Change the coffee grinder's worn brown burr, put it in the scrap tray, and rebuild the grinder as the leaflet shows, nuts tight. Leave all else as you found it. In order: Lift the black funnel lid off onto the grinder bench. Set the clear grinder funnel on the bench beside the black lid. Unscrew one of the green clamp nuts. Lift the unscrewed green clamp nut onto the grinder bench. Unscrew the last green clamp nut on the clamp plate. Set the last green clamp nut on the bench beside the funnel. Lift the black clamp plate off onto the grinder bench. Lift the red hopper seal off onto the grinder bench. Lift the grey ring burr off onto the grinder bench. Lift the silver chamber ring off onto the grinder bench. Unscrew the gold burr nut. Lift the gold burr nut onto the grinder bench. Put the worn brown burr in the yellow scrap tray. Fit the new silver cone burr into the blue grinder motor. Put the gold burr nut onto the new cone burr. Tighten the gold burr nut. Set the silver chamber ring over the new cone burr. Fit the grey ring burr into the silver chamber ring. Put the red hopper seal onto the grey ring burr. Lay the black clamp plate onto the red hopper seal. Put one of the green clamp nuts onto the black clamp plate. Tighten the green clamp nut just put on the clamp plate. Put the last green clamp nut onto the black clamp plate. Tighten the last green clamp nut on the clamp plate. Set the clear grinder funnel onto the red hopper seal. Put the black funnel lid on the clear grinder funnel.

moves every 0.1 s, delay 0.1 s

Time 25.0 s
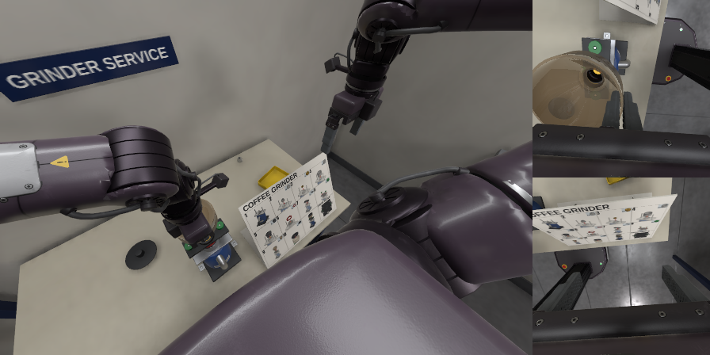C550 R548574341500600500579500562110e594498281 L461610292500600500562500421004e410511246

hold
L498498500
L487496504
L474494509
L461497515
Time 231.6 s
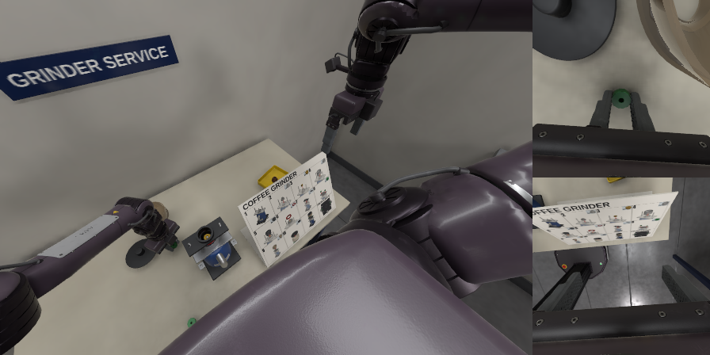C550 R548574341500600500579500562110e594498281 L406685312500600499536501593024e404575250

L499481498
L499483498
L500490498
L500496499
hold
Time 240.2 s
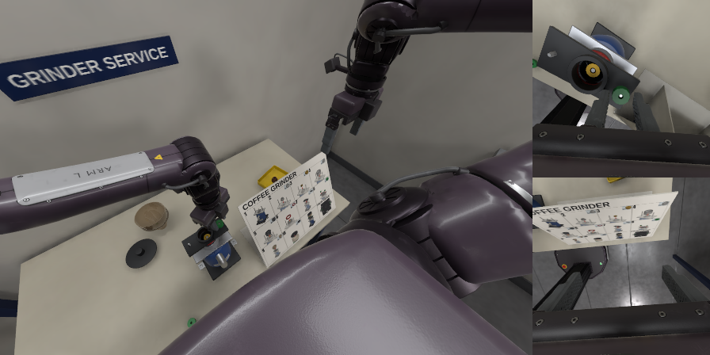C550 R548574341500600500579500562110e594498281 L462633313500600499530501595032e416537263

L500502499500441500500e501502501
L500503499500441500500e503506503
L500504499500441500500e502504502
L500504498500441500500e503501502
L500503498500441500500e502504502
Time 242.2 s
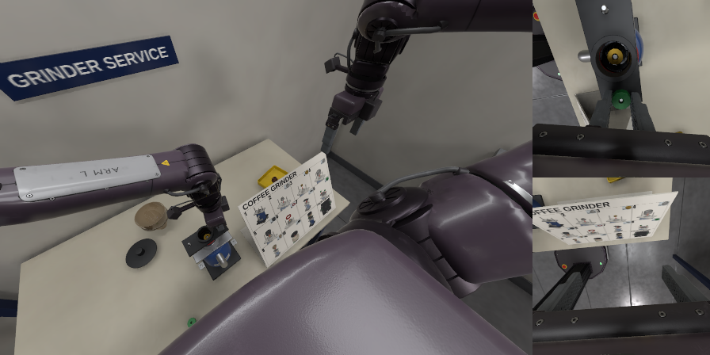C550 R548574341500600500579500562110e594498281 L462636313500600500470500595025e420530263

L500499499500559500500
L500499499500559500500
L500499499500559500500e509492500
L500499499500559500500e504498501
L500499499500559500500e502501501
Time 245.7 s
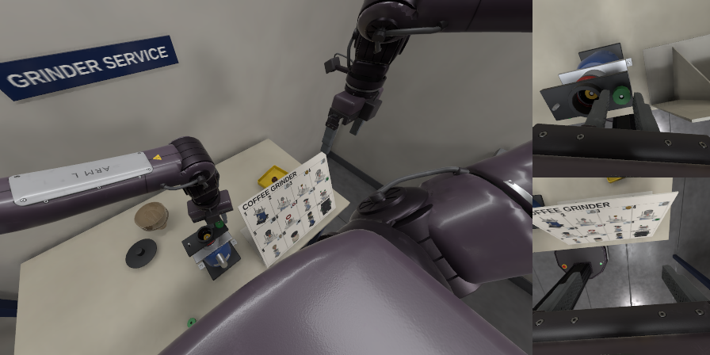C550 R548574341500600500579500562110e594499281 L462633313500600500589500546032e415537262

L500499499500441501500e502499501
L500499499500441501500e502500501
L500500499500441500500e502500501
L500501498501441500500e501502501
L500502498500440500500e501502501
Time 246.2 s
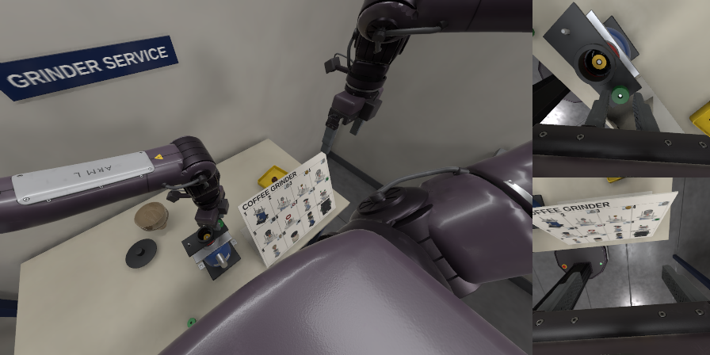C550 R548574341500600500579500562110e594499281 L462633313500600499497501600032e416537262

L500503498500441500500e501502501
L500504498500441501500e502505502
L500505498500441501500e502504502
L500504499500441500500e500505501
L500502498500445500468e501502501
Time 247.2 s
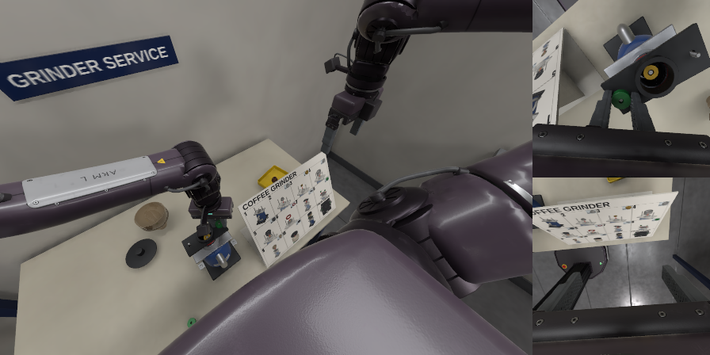C550 R548574341500600500579500562110e594498281 L462636313500600499400500500024e416539263

L501499498500504500500
L501499498500525500500e505490501
L500499498500547500500
L500499498500557500500
L500499498500559499500e511482501
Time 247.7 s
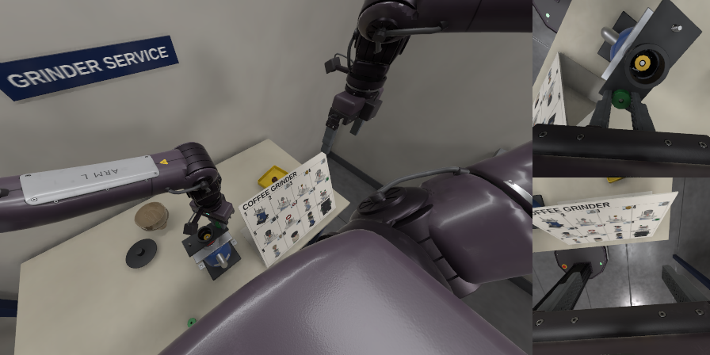C550 R548574341500600500579500562110e594499281 L462636313499600499411500546024e417536263

L500499499500559499500
L500499499500559499500
L500499499500559500500e514481500
L500499499500559500500
L500499499500559500500e511489500
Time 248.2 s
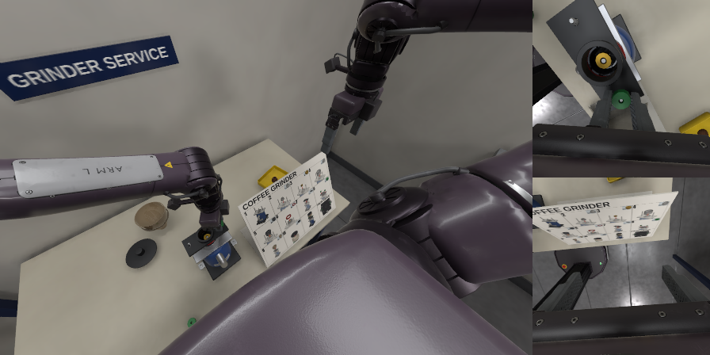C550 R548574341500600500579500562110e594499281 L463637313500600500503500600024e423526263

L500499499500559500500e506494500
L500499499500559500500e504498501
L500499499500559500500e501501501
L500499499500559499500e500502501
L500499499500560499500e499503501
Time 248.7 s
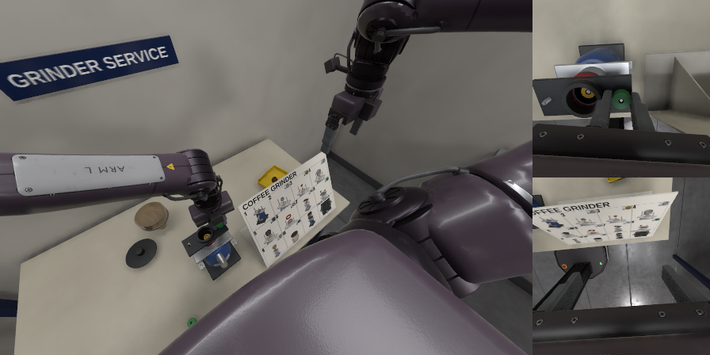C550 R548574341500600500579500562110e594498281 L462636313500600500591500541024e426522263

L500499499500560500500e501502501
L500499499500559499500e503499501
L500499499500559499500e503499501
L500499499500559499500e501501501
L500499499500559499500e499503501
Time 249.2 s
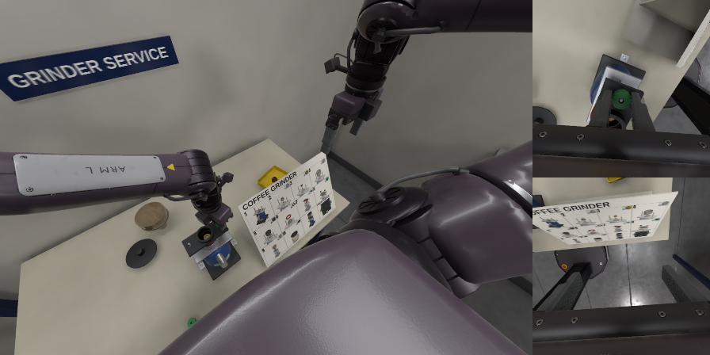C550 R548574341500600500579500562110e594498281 L462637313500600500576500435024e427522263

L501499499499559499500e499504501
L501499499499559499500e502501501
L501499499499555499514e502500501
L501499499500535500508
L501499499500512500500
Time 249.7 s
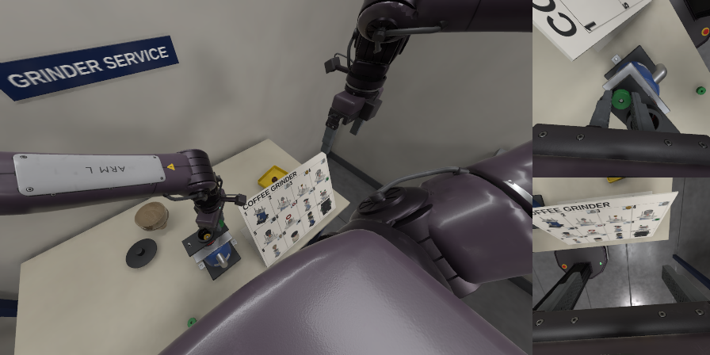C550 R548574341500600500579500562110e594498281 L462637313500600500482500402024e427522263

hold
L499499498500495500500e495507501
L499498498500475500500e485518501
L499497498500453500500
L499496498500443500500
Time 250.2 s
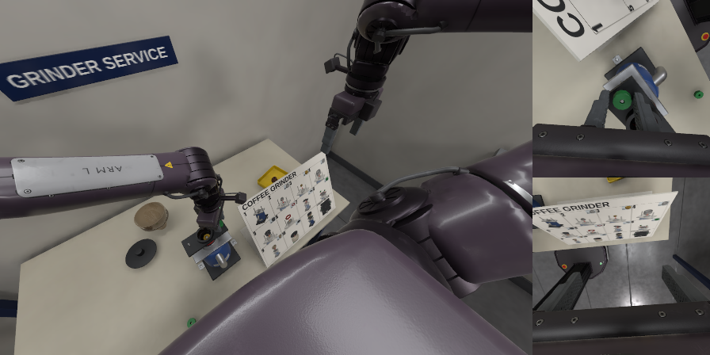C550 R548574341500600500579500562110e594498281 L462636313500600500503500400032e423525263

L500495498500441500500
L500495498500441500500
L500495498500441501500e494512500
L500496498500441501500e497511501
L501498499500441500500e496513501
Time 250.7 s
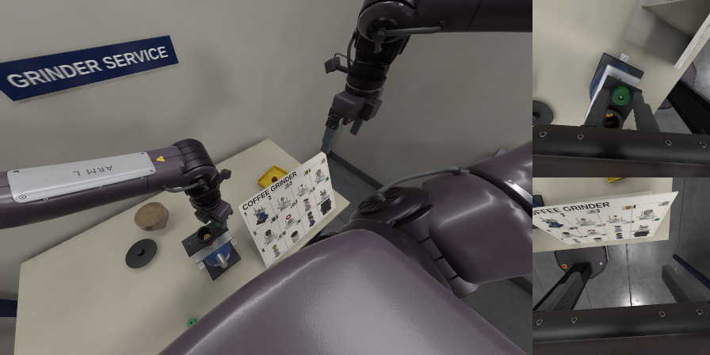C550 R548574341500600500579500562110e594498281 L462634313500600500591500459032e417533262

L500499498500441500500e497511501
L499499498500441501500e500503501
L500499499500441501500e501502501
L500499499501441500500e502500501
L500500498501441500500e502500501
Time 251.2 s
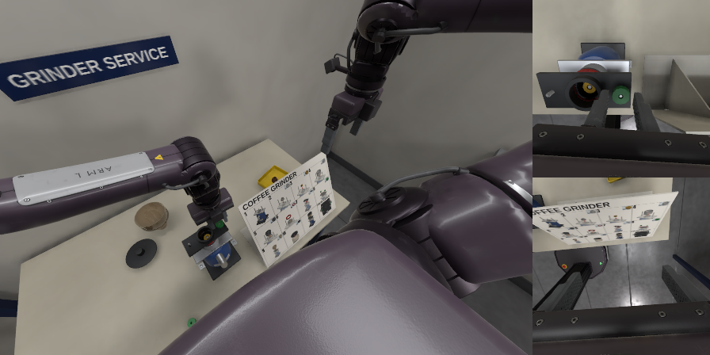C550 R548574341500600500579500562110e594498281 L463633313500600500576500565032e416537263

L500499498500441500500e503501502
L500500499500440500500e503500502
L500500499500441500500e503501502
L500502498500441500500e501503501
L500504498500441500500e503502502
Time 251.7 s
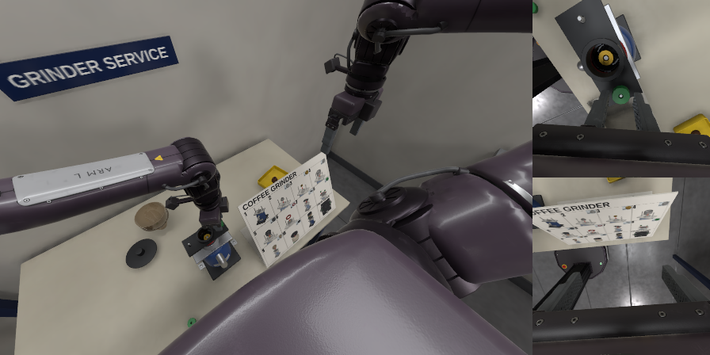C550 R548574341500600500579500562110e594498281 L463634313500600500475500597032e416537262

L500504498500441501500e501506502
L500504498500441501500e502504502
L500504498500441500500e500505501
L499502499500445500468e501502501
L499501499500465500500
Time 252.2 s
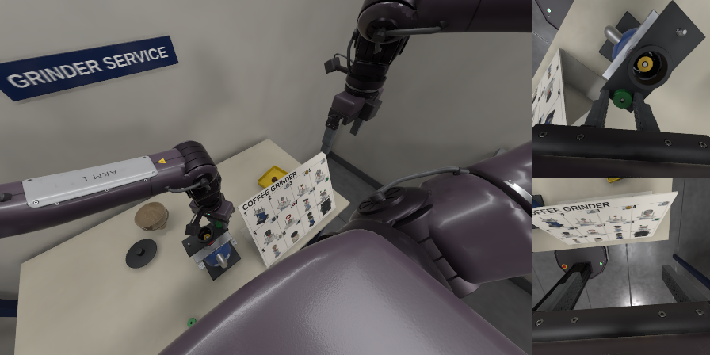C550 R548574341500600500579500562110e594499281 L463636313500600499402500520032e416539263

hold
L500499498
hold
hold
hold
hold
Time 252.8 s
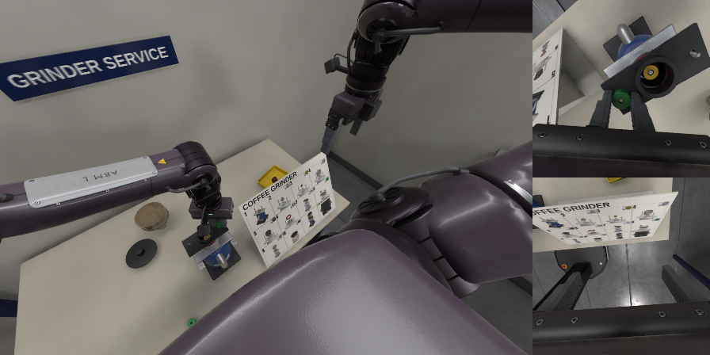C550 R548574341500600500579500562110e594499281 L462637313499600499400499500025e416540263

L501499498500525500500e505491501
L501499498500550499500
L501499498500558499500e509482501
L501499498500559499500
L500498499500559499500
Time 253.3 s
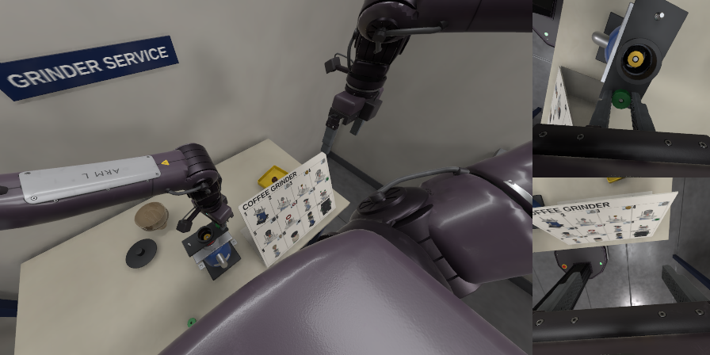C550 R548574341500600500579500562110e594499281 L463637313499600499424500564025e418534263

L500498499500559499500e513481500
L500498499500559499500
L500499499500559499500
L500499499500559500500
L500499499500559500500e509493501
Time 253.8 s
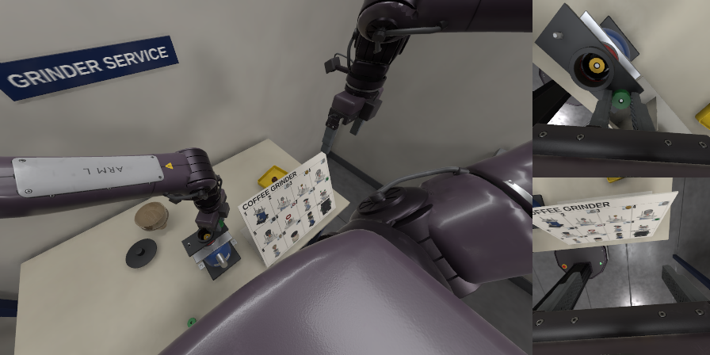C550 R548574341500600500579500562110e594499281 L462637313500600500525500597025e424524263

L500499499500560500500e501502501
L501499499500559500500e500503501
L501499499500559500500e502500501
L500498499500559500500e502500501
L500499499500560500500e501501501
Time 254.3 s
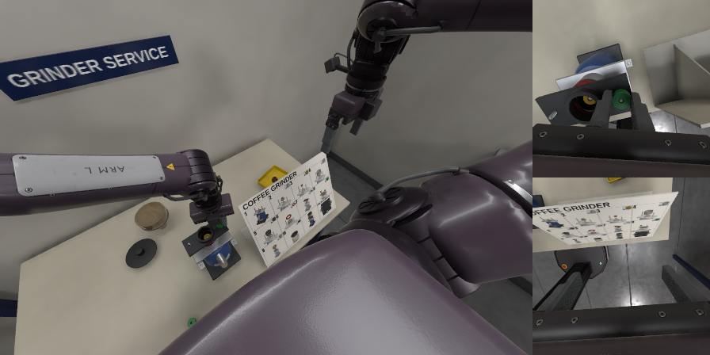C550 R548574341500600500579500562110e594498281 L463637313500600500598500519025e426522263

L500499499499559500500e501501501
L500499499499559500500e502501501
L500499499500559500500e501501501
L501499499500559499500e499503501
L501499499500559499500e499502501
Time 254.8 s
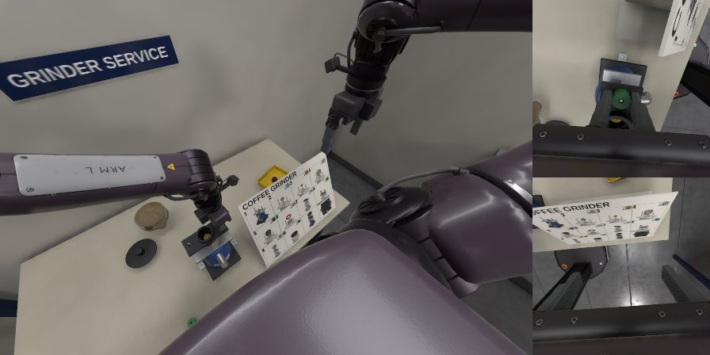C550 R548574341500600500579500562110e594499281 L462637313500600500560500420025e426522263

L501499499500560499500e500502501
L501499499499555499500e501501501
L501499499499534499500
hold
L501499499500502500500
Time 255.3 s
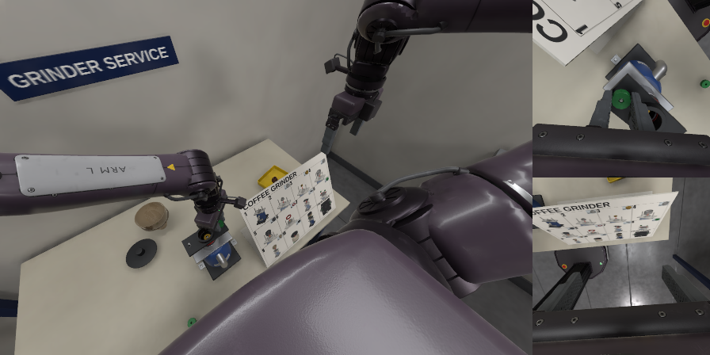C550 R548574341500600500579500562110e594499281 L462637313500600500478500402025e426522263

hold
hold
L501499499500499500514
L501499499500499500507
hold
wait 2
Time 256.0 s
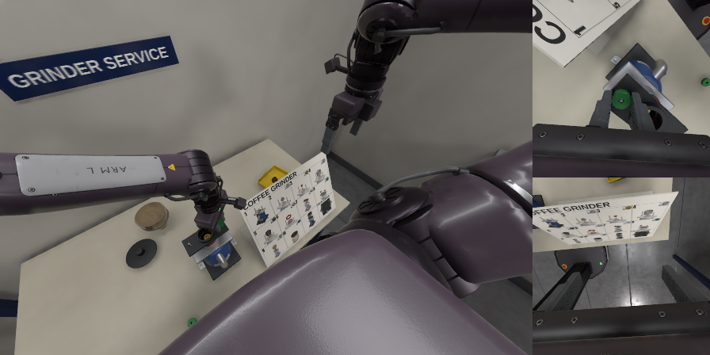C550 R548574341500600500579500562110e595499281 L463637313500600500477500403031e427522263

hold
L498498496500498500500
L497486492500489500500
L496475485500478500510
L490474468500463500500
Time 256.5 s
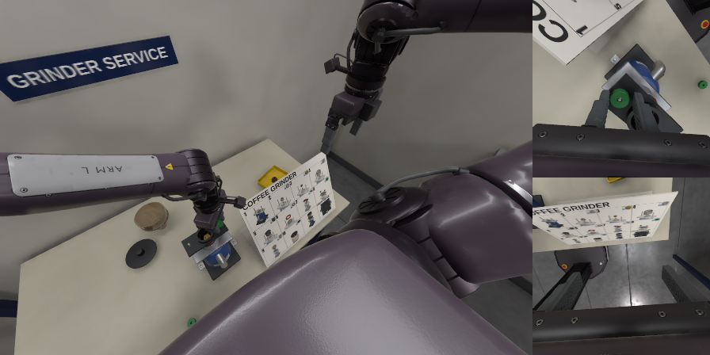C551 R548574341500600500579500562110e594499281 L462635312500600500484500401032e425521262

L483481452500451500500
L479495445500446500500
L478511444500445500500
L481524447500444500500e466522478
L485533451500444500500e473526483
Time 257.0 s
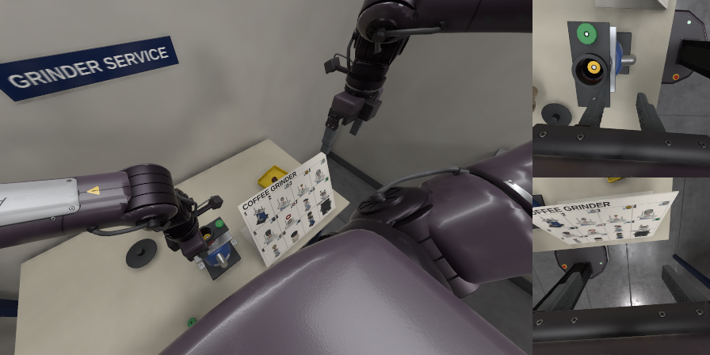C550 R548574341500600500579500562110e594499281 L453629288500600500567500425042e404522248

L487540455499444500500
L488545458499445500500
L487548460500445501500
L487550463500445501500
L489550469500446500500e483552475
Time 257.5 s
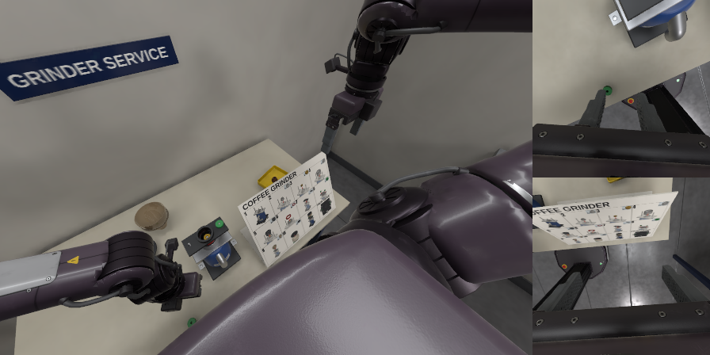C550 R548574342500600500579500562110e594499281 L446652264500600500598500522042e390541239

L490549474500448500500e487552471
L492541480500457501500e491547470
L494530486501468501500e495534475
L496519491501479500500e498518484
L498511494500488500500e500510492
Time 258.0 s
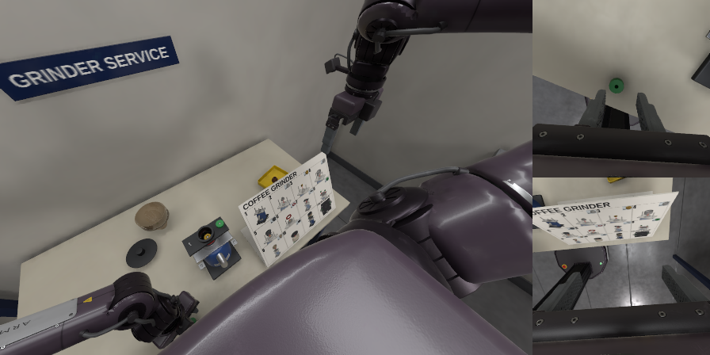C550 R548574342500600500579500562110e595499282 L441675252500600500547500588042e385566225

L499505497500495500500e500504497
hold
hold
hold
L501507499
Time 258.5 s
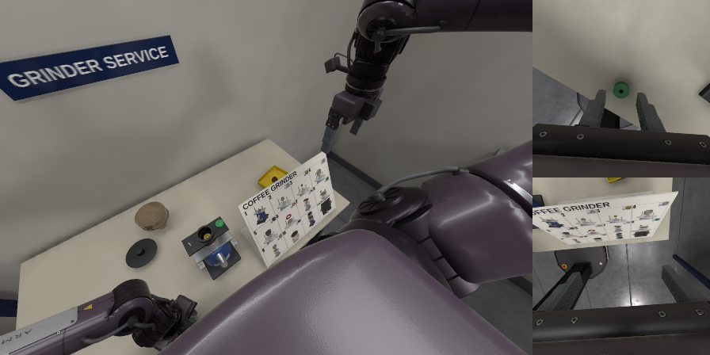C550 R548574342500600500579500562110e594498281 L441678251500600500537500593042e384568222

L501515499
L501517499
L501514499500500500460e503512498
L501508499500500500460
L500502499501500500460
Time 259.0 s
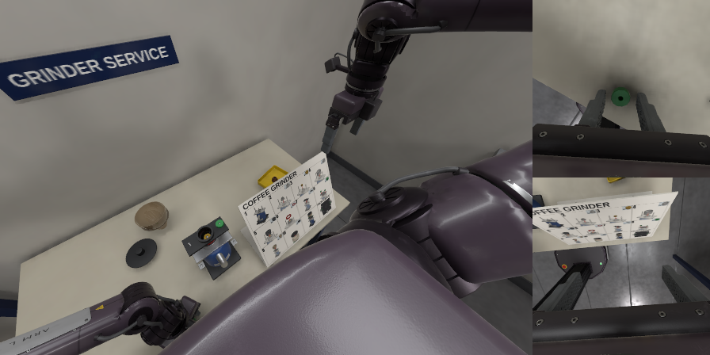C550 R548574342500600500579500562110e594498281 L441685251500600499537501593042e386573223

L500500499
L500500498500500500467
hold
L500498499
L499492499
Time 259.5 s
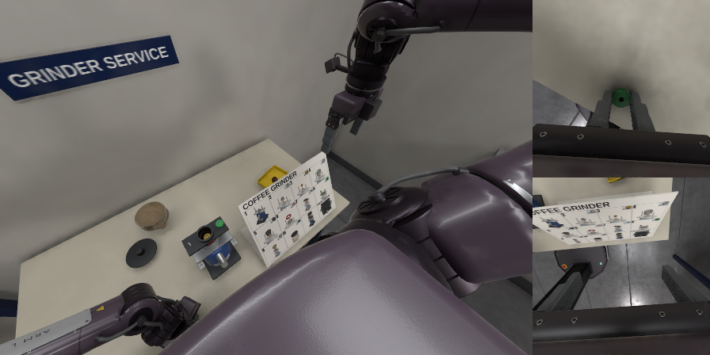C550 R548574342500600500579500562110e594498282 L441686251500600500537500593024e386574222

L499485499
L499482498
L499483498
L500489499
hold
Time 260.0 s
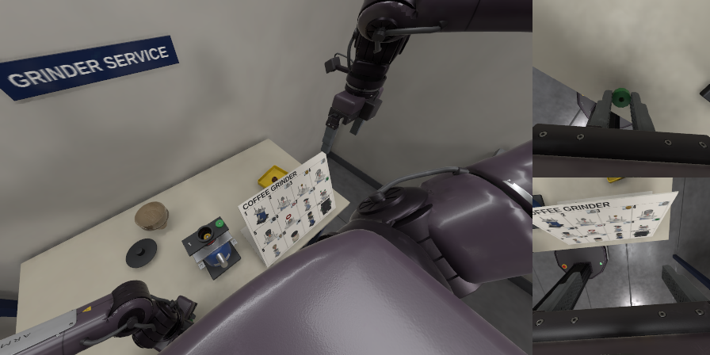C550 R548574342500600500579500562110e594498282 L441678251500600500537500593024e384570221

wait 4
L500500499
hold
hold
L501489506500488500500
L502475513500475500500
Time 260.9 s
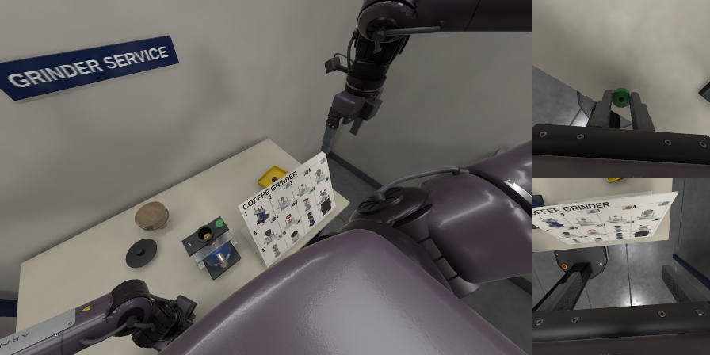C550 R548574342500600500579500562110e594498282 L441677251500600499534501594024e384569221

L502461521500464500500
L503452526500456500500e501482514
L501449529500452501500e503467524
L500449531499451501500e505454528
Re500499501 L500450532499450500500e509448526
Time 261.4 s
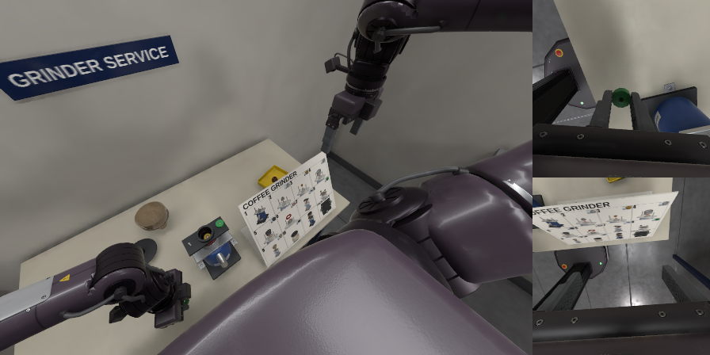C550 R548574342500600500579500562110e594499282 L442654265499600500459500591024e384560226

L501452533500450500500e513448522
L501452534500450500500e515449517
L501453536500451500500e518454515
L501460539500452500500e520461515
L502471539500455500500e520478518
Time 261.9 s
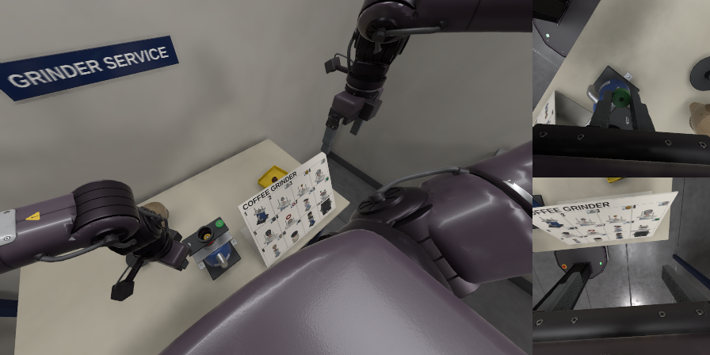C550 R548574342500600500579500562110e594498281 L442628285500600499402500521024e391533237

L502491533501463500500e514498518
L501509523501473500500
L499516511501484500500
L499515501501493500500
L499513497
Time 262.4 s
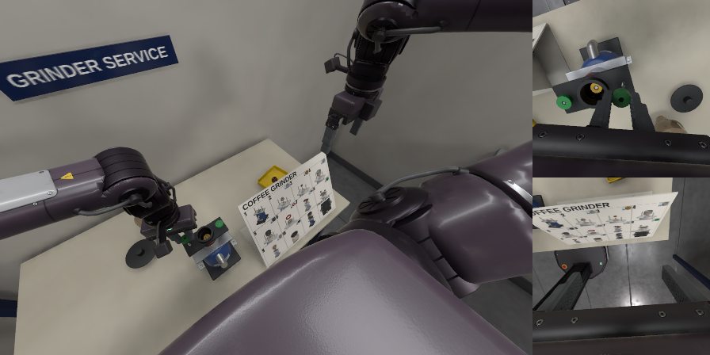C551 R548574341500600500579500562110e594498281 L442628298500600499405500469024e398531245

L500510497500499500500
hold
hold
hold
hold
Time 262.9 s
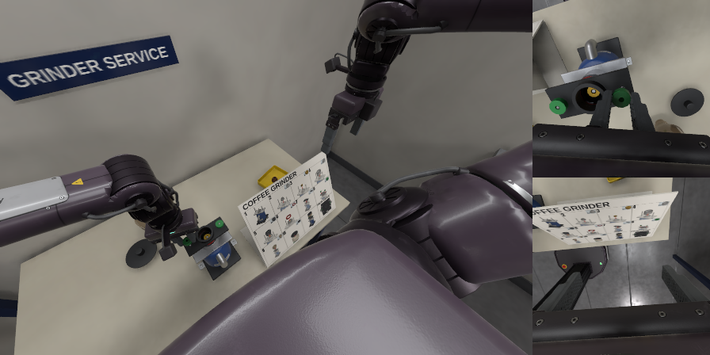C550 R548574341500600500579500562110e594498281 L442631298500600499405500468024e397533246

hold
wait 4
L499501497
L499504497
L500506497
L500507498
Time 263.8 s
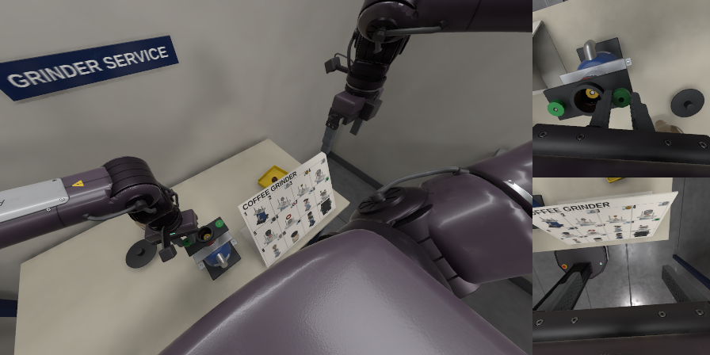C550 R548574341500600500579500562110e594498281 L442633297500600499405500468024e397534246

L500508499
L500509500
L500506499
hold
hold
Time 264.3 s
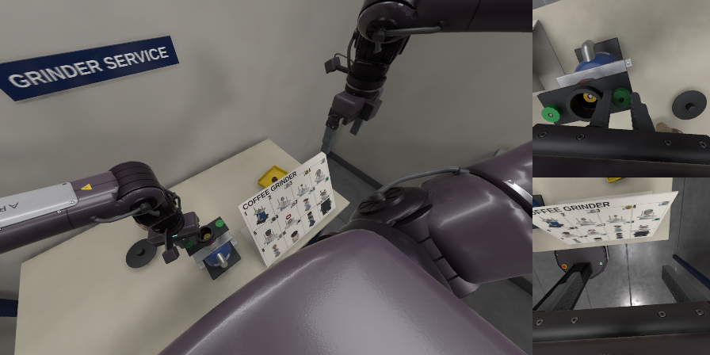C550 R548574342500600500579500562110e594499282 L442636298500600499405499468024e397536247

hold
L501504499500525500500e504493503
L501504499500549500500e507487504
L500504499500558499500e507487503
L500504499500558499500e508486503
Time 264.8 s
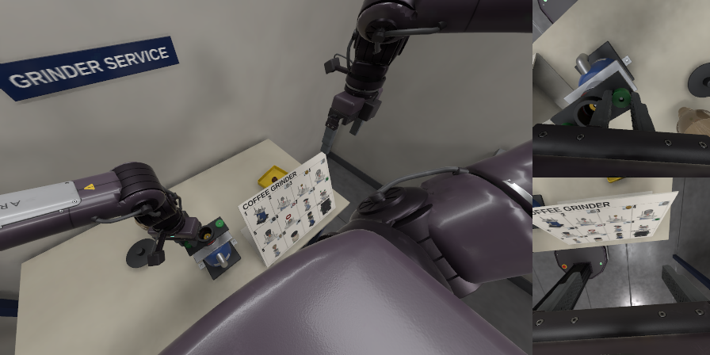C550 R548574342500600500579500562110e594498282 L442636298500600499401500514024e399533248

L500504498500558500500
L500504498500558500500
L499504499500559499500e510486503
L499504499500559499500
L499504499500558500500
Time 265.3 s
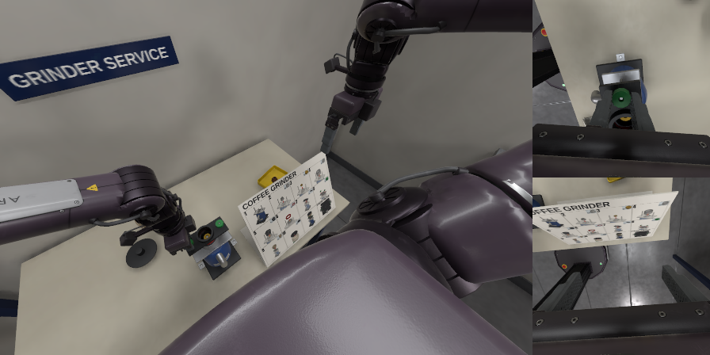C550 R548574342500600500579500562110e594498282 L442636297500600499467501594024e403524249

L499504499500558500500e513486504
L499503500500559500500
L499503500500559500500e507495503
L499503500500558499500e502501502
L499503501500558499500e501501502
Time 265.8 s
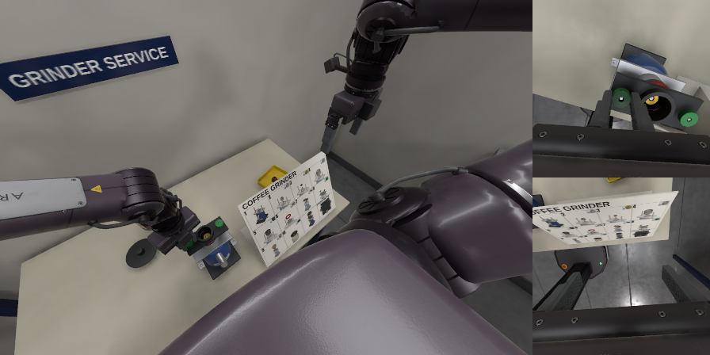C550 R548574342500600500579500562110e594498282 L442636297500600500569501573024e409517250

L499503501501559500500e500503502
L500503501501559500500e501502502
L500503501501558499500e502501502
L500503501500558499500e499503502
L501503501500559499500e500502502
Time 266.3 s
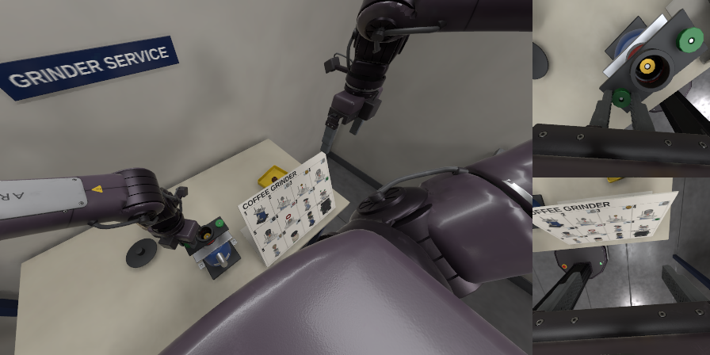C550 R548574342500600500579500562110e594498282 L442636297499600499596500472024e410517251

L501503501500559499500e500502502
L501503501500558499500e498504501
L501503501500558499500e500502501
L501503500500559499500e500502501
L502503500500555499514
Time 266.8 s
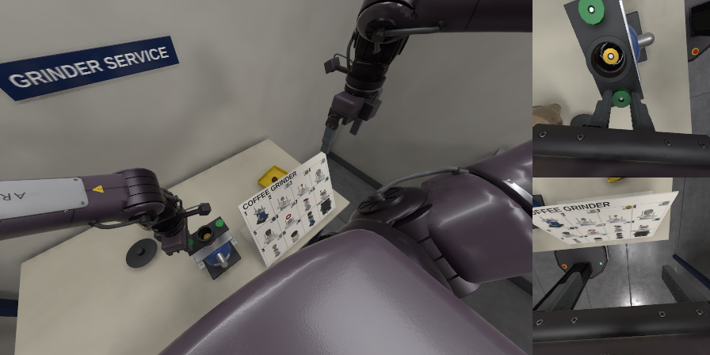C550 R548574342500600500579500562110e594498282 L442636297499600499519500402024e410517251

L502503500500534499508
L502503500500513499500
hold
hold
hold
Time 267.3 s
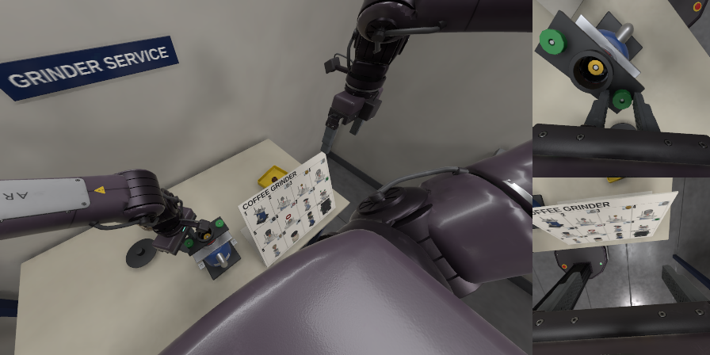C550 R548574342500600500579500562110e594498282 L442637297499600500477500403032e411515251

L501499498500496499500
L501498498500475500500
L500496498500453500500
L499495498500443500500
L499495499500441500500
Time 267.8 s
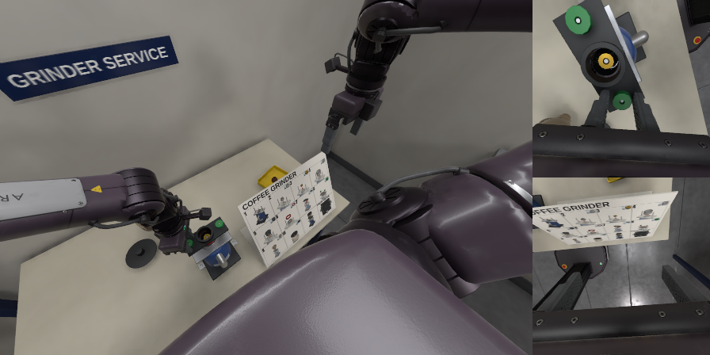C550 R548574341500600500579500562110e594498281 L442636297500600499525499403032e408518250

L500495499500441500500
L500495498500441501500
L500496498500441501500e491513498
L500498499501441501500e493512499
L500499498500440500500
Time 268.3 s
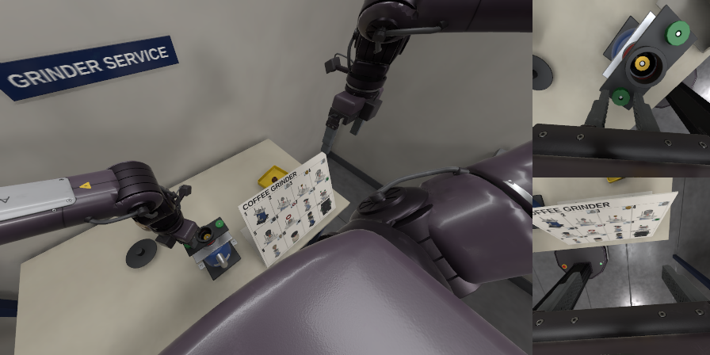C550 R548574341500600500579500562110e594499281 L442634297500600500598500480032e401526247

L500500498500440500500
L499499498500441501500
L499499498500441501500e495513499
L500500498500441500500
L501500498500441500500e500503501
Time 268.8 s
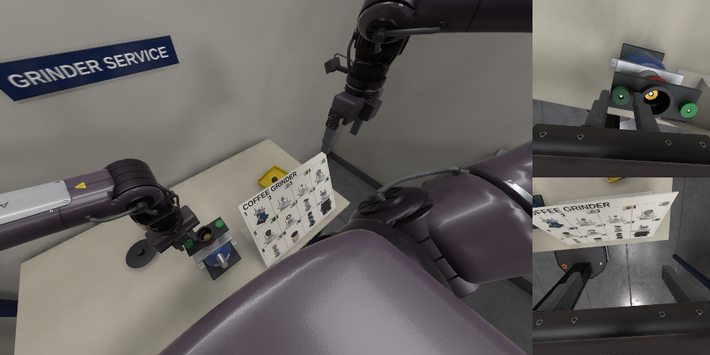C550 R548574341500600500579500562110e595498281 L442633297500600500560500580032e397534246

L500500499500441501500
L500500499500441501500e502498502
L500502498500441500500e501500501
L500503498501441500500e499505500
L500504498501441500500e500504501
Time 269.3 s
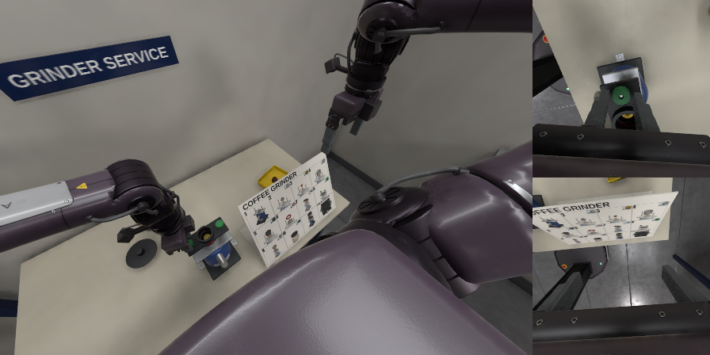C550 R548574341500600500579500562110e594499281 L442634297500600499454500589032e397536246

L500504498500441500500e501505502
L500503499500441500500e501503502
L500503498500444500468e500504501
L500501498500466500500
L500500498500488500500
